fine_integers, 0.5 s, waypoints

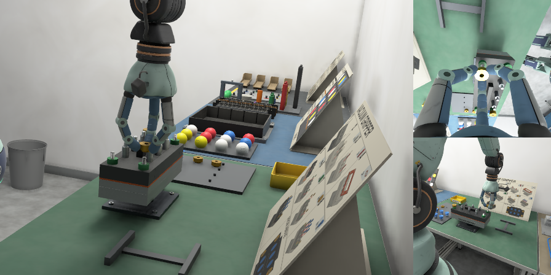R 405 -136 158, -1 1 -100, -83 56 1, 20, tips 0 -18 146, 16 9 146, -16 9 146. Base. Camera 529 -1017 401, -2 97 -24, 99 4 10
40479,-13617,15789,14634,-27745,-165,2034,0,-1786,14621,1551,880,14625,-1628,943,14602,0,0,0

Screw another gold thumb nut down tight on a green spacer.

40521,-13543,15147,14601,-27745,-112,571,0,-877,14317,444,272,14121,-523,244,14100,0,-2,0
